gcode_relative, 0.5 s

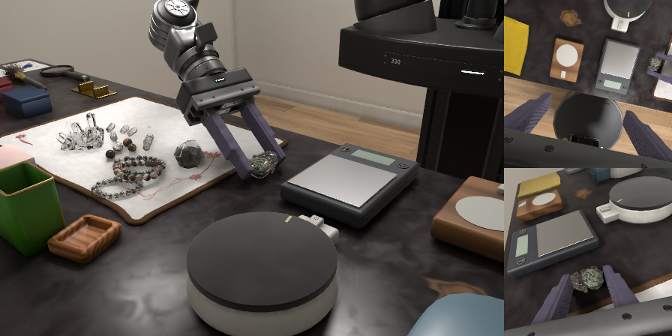R 555 -96 19, 14 78 -62, 99 -17 0, 48. L 450 106 266, 0 0 -100, 0 -100 0, 110. Camera 984 264 292, -67 -59 -45, -65 76 -3

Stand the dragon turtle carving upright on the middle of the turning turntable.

T1 G91 G1 X-0.1 Y-0.1 Z9.7 A0.1 B0.1 C0.0 S36.9
